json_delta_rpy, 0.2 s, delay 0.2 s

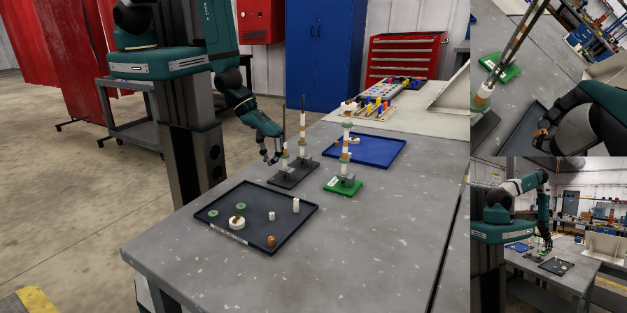R 55 494 120, 0 0 -100, 2 100 0, 7, tips 15 35 124, 21 58 125, 4 55 125. Base. Camera 679 908 473, -69 -59 -42, -62 78 -8

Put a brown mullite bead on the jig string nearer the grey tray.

{"arm": {"position": {"x": 0.0, "y": -0.6, "z": 32.6}, "grip": 0.00}}
